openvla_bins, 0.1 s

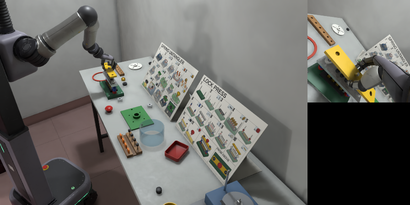R -267 -202 1606, 3 83 56, 91 -26 34, 35, tips 14 14 104, 20 62 105, 5 62 105, -9 36 47. Base. Camera 887, -2 -82 -57

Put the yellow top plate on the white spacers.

128 130 129 128 128 128 63 128 128 128 128 128 128 128 128 128 128 128 128 128 128 128
